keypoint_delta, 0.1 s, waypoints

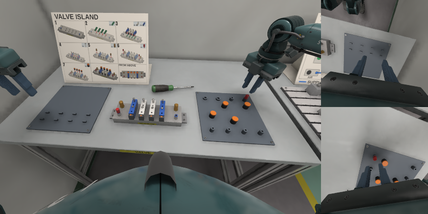R 349 349 417, 0 100 -1, 43 -1 -90, 24. L -410 270 307, 0 100 1, -100 0 7, 45. Base. Head 0 48. Camera 425, 0 74 67, 100 0 0

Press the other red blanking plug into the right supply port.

R515515502499500501499500501 L500500500 B500500500 E498499
